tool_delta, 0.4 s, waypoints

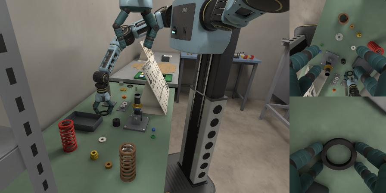R -239 497 874, -1 100 0, 93 0 38, 48, tips 19 -30 131, 19 34 131, -19 36 131, -19 -33 131. L -25 46 481, 0 100 0, -97 0 -22, 55, tips 19 36 131, 19 -36 131, -19 -36 131, -19 36 131. Base. Camera 511, 1 40 92, 100 -3 0

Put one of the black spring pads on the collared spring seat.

R500501502499499500497t500501500i500499501m500501500r500508500 L499501500500500499501t500500500i500500500m500500500r500500500 B500500500
